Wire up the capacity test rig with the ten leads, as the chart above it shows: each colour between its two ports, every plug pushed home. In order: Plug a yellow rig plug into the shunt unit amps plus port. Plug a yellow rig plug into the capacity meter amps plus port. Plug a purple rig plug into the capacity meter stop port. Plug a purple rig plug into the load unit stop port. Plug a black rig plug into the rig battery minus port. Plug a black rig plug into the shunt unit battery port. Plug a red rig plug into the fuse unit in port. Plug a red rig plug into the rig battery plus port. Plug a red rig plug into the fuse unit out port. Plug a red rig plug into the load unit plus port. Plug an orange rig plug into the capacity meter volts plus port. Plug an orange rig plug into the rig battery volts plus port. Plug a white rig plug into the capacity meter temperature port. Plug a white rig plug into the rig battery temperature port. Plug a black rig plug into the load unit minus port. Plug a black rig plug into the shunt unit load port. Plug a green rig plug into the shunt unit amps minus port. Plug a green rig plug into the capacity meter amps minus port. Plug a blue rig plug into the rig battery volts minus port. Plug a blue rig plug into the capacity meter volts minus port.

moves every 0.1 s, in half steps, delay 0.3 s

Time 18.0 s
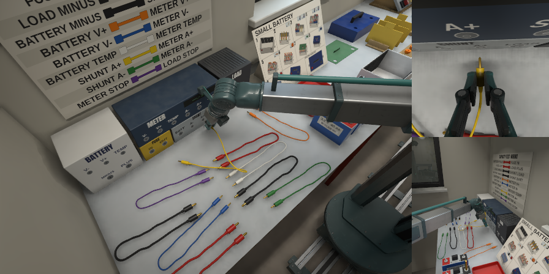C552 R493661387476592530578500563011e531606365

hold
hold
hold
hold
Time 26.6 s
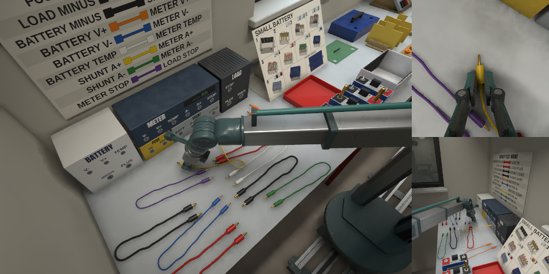C552 R471670350464593512533500594011e515614342

R502430501500502500500
R506402502
R511380504500504500500
R516364508500506500500
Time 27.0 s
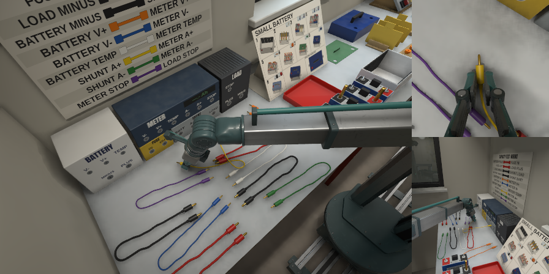C552 R471668349464593512533501594011e516612341

R519354511500506500500
R527352514500508500500
R539354517500508500500
R552362520500510500500
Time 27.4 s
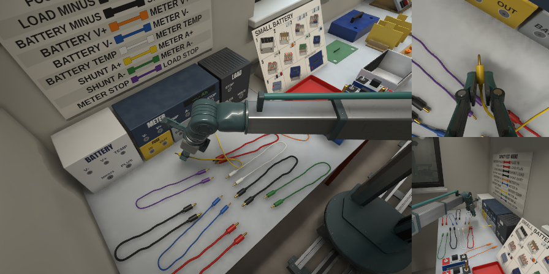C552 R472651350464593513535501594011e517598341

R567372525500510500500
R581390528500512500500
R593408531500512500500
R603426532500512500500
